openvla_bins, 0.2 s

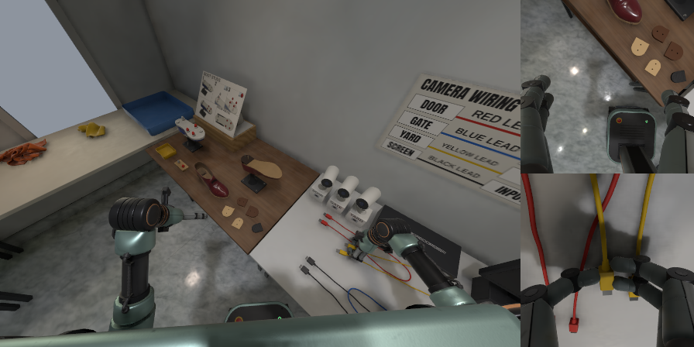R 395 322 747, -14 60 79, -42 69 -60, 10, tips 0 -15 129, 12 12 131, -12 12 130. L -270 152 598, -2 28 96, 100 -4 4, 126, tips 0 75 145, 12 -74 147, -12 -74 147. Base. Camera 786, 0 -66 -76

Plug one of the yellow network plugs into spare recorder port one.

133 117 116 127 148 151 0 128 126 130 128 129 129 128 129 129 128 128 128 128 128 128 255 128 128 128 128 128 128 128 128 128 128 128 128
